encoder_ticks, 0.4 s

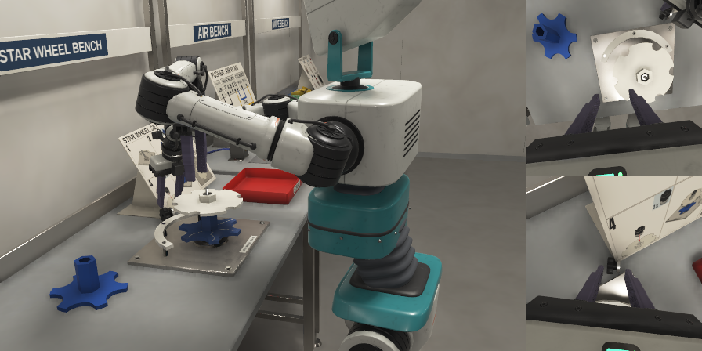R joints 85 7 -93 42 -108 76 -114, 688 -140 75, 29 -15 -95, -46 -89 0, 48. L joints 110 17 -94 87 -71 93 -101, 455 40 247, 0 1 -100, 17 -99 -1, 66. Torso joints 377. Base. Camera -247 1072 629, 42 -85 -31, -90 -44 -3
3013,2125,991,2525,816,2907,747,48,3303,2240,974,3034,1245,3109,900,66,377,0,0,2048

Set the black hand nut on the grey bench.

2967,2060,988,2372,817,2845,679,48,3303,2240,974,3034,1245,3109,900,66,377,0,0,2048
